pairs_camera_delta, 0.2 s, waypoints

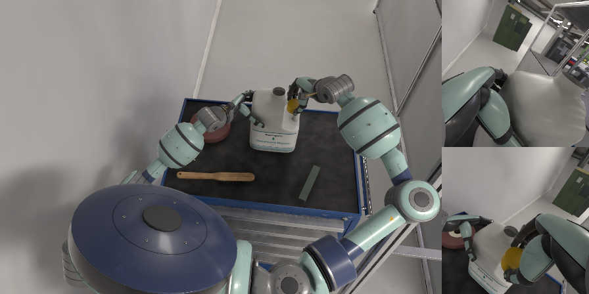R 224 -129 1146, -21 53 82, -12 -85 52, 39, tips 14 20 124, 22 74 125, 4 76 125, -12 69 122. L 139 -128 1299, 89 25 37, 3 79 -61, 96, tips 16 24 117, 21 -119 116, 4 -118 118, -13 -116 117. Camera 1122, -2 -61 -80

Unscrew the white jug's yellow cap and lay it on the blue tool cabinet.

R: position x=+14 y=+47 z=+12 rotation rx=-0.5 ry=+0.4 rz=+0.9 grip=-15 thumb thumb_x=+4 thumb_y=+33 thumb_z=-10 index index_x=-1 index_y=-20 index_z=-5 middle middle_x=+0 middle_y=-11 middle_z=-3 ring ring_x=+0 ring_y=+0 ring_z=+0 | L: position x=-1 y=-1 z=+1 rotation rx=+0.0 ry=+0.0 rz=-0.1 thumb thumb_x=-2 thumb_y=+9 thumb_z=-7 index index_x=+0 index_y=-10 index_z=-8 middle middle_x=+0 middle_y=-11 middle_z=-7 ring ring_x=+0 ring_y=-11 ring_z=-8
